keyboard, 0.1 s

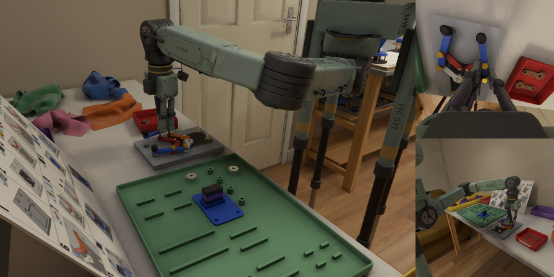R -120 373 822, 0 100 0, -66 0 75, 14. Camera 436, 0 45 89, 100 -1 0

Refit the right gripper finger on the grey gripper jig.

> f2 x3
